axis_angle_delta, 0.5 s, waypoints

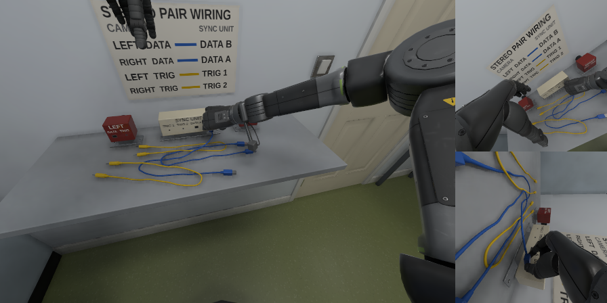R 651 -98 59, 76 6 -65, -3 100 7, 3, tips 13 35 125, 16 61 126, 7 45 63, -10 43 56, -22 42 51. L 503 30 358, 0 0 -100, -100 0 0, 96, tips 15 12 123, 21 -106 124, 4 -106 125, -13 -107 122, -28 -104 102. Base. Camera 130 -23 395, 73 -20 -66, -24 -97 2

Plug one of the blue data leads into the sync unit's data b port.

right position: 1.0 0.0 -0.1; rotation: 0.32 0.49 -0.81 0.1; gripper: 0.0; thumb: 0.2 1.7 -0.6; index: 0.2 -1.7 -0.6; ring: 0.0 0.0 0.0; little: 0.0 0.0 0.0
left position: -0.1 0.0 0.0
base: 0.0 0.0 0.0
